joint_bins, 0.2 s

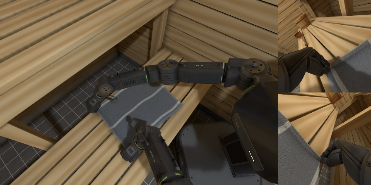R joints 70 25 -66 38 79 -49 -36, 719 -256 26, 7 -16 -98, 79 61 -4, 0, tips 11 36 104, 17 44 106, 4 39 105, -11 38 102, -23 40 92. L joints 95 0 -122 82 64 -73 133, 557 -31 27, 5 -13 -99, -79 -61 4, 0, tips 13 -29 105, 20 -40 105, 3 -41 104, -11 -38 103, -23 -40 92. Torso joints 348. Camera 520 92 756, -5 -52 -85, -100 8 1

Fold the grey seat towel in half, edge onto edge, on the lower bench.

134 134 129 144 122 124 136 0 128 125 129 128 129 128 128 129 129 128 128 128 128 128 128 139 138 136 136 137 128 117 0 127 133 130 128 125 129 128 127 129 128 128 128 128 128 128 128
